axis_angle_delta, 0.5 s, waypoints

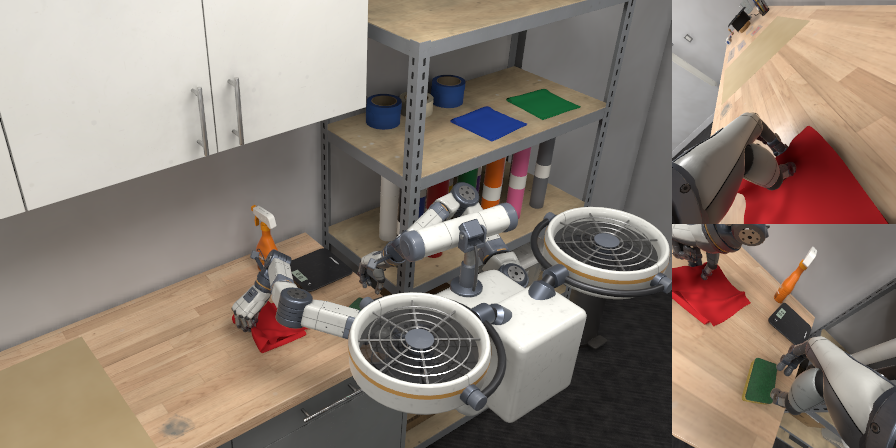R 344 52 1040, 1 0 -100, 100 8 1, 27, tips 15 26 124, 24 68 125, 6 68 125, -10 41 66, -21 39 60. L 511 371 932, 0 -1 -100, -1 -100 1, 1, tips 15 -29 124, 19 -46 124, 6 -44 124, -10 -42 56, -22 -42 51. Camera -921 1076 2326, 68 -48 -55, -58 -81 0

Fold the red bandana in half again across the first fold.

right position: 0.0 0.0 0.0; gripper: 2.7; thumb: 0.0 0.0 -0.1; middle: 0.0 0.1 0.0; ring: 0.0 0.0 -0.1; little: 0.0 0.0 0.0
left position: -0.1 1.9 2.8; rotation: 0.80 -0.49 0.35 0.1; gripper: 0.1; thumb: 0.2 -2.1 -0.7; index: 0.1 1.1 -0.4; middle: -0.2 0.8 -0.5; ring: 0.0 -0.1 -0.1; little: 0.0 0.0 0.0
